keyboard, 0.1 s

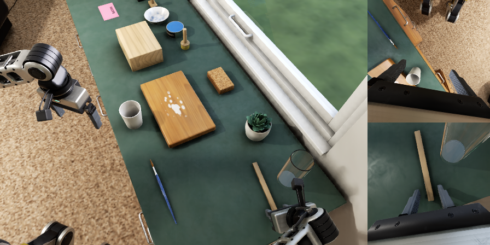R 251 804 208, -10 91 39, 97 0 25, 44. L -305 605 411, 0 100 0, -94 0 35, 110. Camera 829, -2 84 54, 100 3 0

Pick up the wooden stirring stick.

R> f2 w1
